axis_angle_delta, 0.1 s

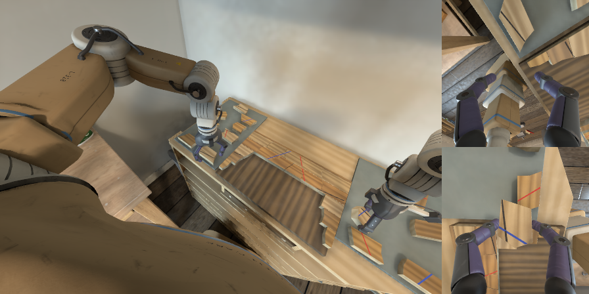R 389 -323 101, -4 -19 -98, -97 26 -1, 51, tips 0 -34 146, 0 34 146. L 374 217 126, 1 0 -100, 71 -71 1, 69, tips 0 43 146, 0 -43 147. Base. Camera 86 33 604, 57 27 -78, 43 -90 0

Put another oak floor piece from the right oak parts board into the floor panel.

right position: -0.7 2.8 0.3; rotation: 0.00 0.00 -1.00 21.5; gripper: 3.6; thumb: 0.0 1.9 -0.5; index: 0.0 -2.8 -0.8
left position: 0.0 0.0 0.0; gripper: 6.8; thumb: 0.0 0.0 -0.1; index: 0.0 0.0 0.0
base: 0.0 0.0 0.0
